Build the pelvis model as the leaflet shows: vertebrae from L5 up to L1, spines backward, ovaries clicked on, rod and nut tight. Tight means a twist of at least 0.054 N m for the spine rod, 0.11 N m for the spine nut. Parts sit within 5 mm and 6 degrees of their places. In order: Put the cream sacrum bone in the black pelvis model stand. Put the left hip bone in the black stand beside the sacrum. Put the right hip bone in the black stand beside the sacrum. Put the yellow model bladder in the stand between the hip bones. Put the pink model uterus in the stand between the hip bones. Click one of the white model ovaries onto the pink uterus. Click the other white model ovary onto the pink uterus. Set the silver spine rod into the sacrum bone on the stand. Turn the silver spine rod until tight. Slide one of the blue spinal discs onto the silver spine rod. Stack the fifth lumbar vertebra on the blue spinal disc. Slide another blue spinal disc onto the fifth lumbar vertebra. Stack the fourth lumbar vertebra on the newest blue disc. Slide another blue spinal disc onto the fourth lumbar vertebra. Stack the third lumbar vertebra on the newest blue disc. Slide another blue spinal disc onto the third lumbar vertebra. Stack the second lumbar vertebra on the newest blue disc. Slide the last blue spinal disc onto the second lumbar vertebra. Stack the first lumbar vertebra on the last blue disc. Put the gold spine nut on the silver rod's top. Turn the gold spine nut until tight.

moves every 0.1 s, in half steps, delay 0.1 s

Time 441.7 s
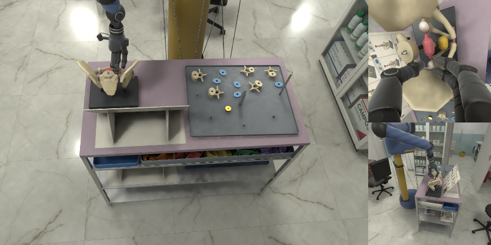C560 R443774480495597476517525595022t500477677i515521678m485521678e384651581

R507424505t500496500i500504500m500505500e500474509
R519424506503496501500e500474500
R532438501504490500500m500504500e502478478
R561456491507484501500e505482436
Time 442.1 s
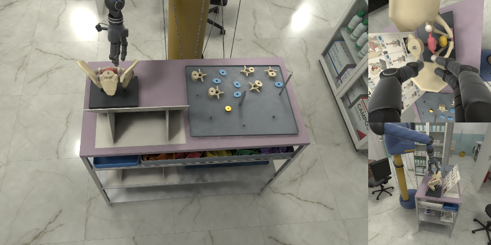C560 R445759481496597476515524596028t500474677i515524678m485525678e384645582

R589470480509480500500e508490403
R608486472509478500500e514500377
R614500471509478500500e520506367
R617504474509480500500e525512364
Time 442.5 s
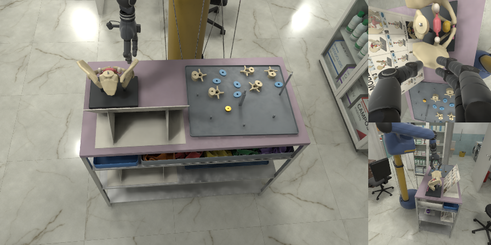C560 R464754477499598482501518598030t500473677i515525678m485526678e387644558

R617506477508480498500e533516370
R615506482506480499500e541516372
R612508488506482499500e545514379
R613510492506482499500e550518381
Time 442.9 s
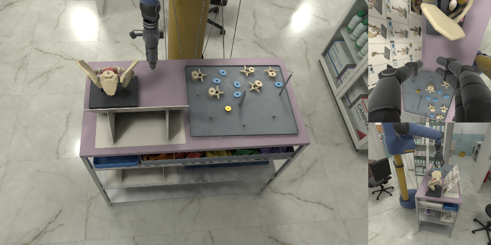C560 R488756473501599487486513598030t500473677i515525678m485526678e397647529

R612512493506482499500e554520388
R612512493504482500500
R613512495504482498500
R614514496504482498500
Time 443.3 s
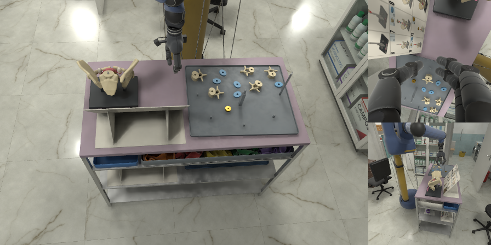C560 R513760471503600491473509596030t500473677i515525678m485526678e412651503

R610516498504482498500
R609512501504482500500
R610508503503484501500
R610508503502484499500
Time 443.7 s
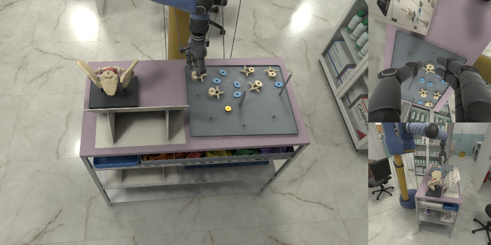C560 R537763470504600495460506592030t500473677i515525678m485526678e432656481

R612510502502484499500
R613510504502484499500e600516429
R612508506502484499500e603512434
R611506509500482500500e609500437
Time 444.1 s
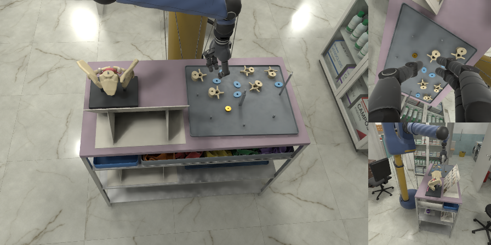C560 R561766470505600497450505586030t500473677i515525678m485526678e456660465

R610506512500482500500e614484442
R611500513500484500500e619462446
R610498516500484500500e620456452
R610494516500484500500e624452461
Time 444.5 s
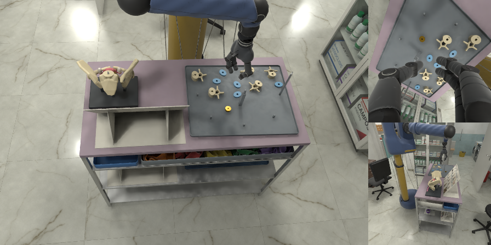C560 R585768473504600498439504579030t500473677i515525678m485526678e484653452

R609492513501484502500e619462469
R613494513501484502500e623482476
R617498515500484500500e622498483
R614498519500484500500e619496489
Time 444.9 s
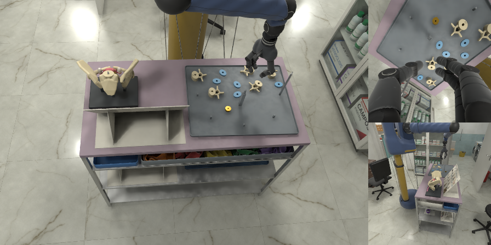C560 R609767475503600500430502571030t500473677i515525678m485526678e513648447

R611492521498484501500e624468495
R609488522499484503500e625462502
R607490523499484503500e617480508
R598496523500484500500e601498512
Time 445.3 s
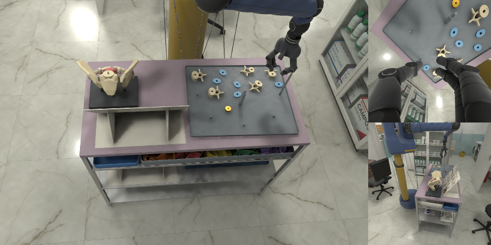C560 R633766479500600500422500562030t500473677i515525678m485526678e541641448

R585496520500484500500
R557502513500488500500
R527512508500492500500
R509508504
